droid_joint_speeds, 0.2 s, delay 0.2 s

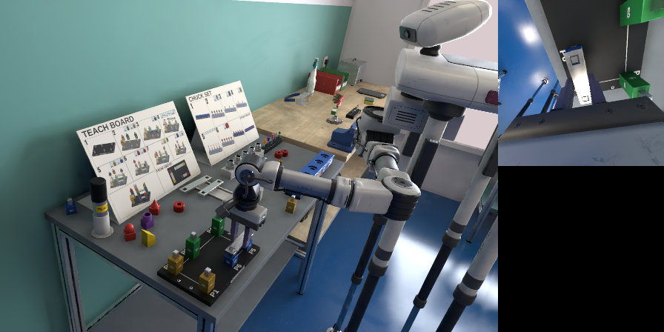R joints -106 90 88 98 89 92 108, 524 442 950, 0 0 -100, 99 -16 0, 27. Torso joints 677. Base. Camera 304 1162 1579, 26 -85 -47, -93 -35 12

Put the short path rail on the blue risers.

[0.01, -0.04, 0.05, -0.02, 0.04, -0.04, 0.01, 1.00, 0.000, 0.000, 0.000, 0.00]
